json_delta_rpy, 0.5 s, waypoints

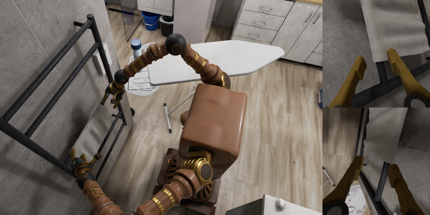R 575 -6 1087, 38 25 -89, 92 -3 39, 52. L 601 307 1055, 71 -50 -50, -57 0 -82, 45. Camera 104 487 2017, 18 -50 -85, -94 -33 0

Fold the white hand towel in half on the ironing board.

{"right": {"position": {"x": 48.9, "y": 23.8, "z": -19.2}, "rotation": {"roll": 0.1, "pitch": -0.2, "yaw": 1.4}, "grip": 0.48}, "left": {"position": {"x": 2.2, "y": -1.0, "z": -2.1}, "rotation": {"roll": 0.0, "pitch": -0.2, "yaw": -0.1}}}
